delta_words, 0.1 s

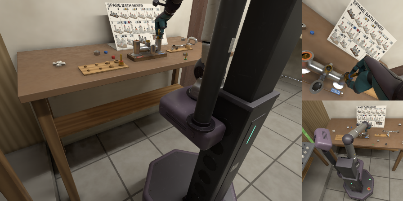R 57 192 1029, 0 100 0, -48 0 88, 9, tips 16 29 124, 16 62 126, 7 45 70, -10 41 62, -21 41 56. Base. Camera 1151, 3 53 85, 100 -5 0

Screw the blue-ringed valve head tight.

R right 0 open 4t494498500i504502500m500500500r500500499l500500500 B500500500
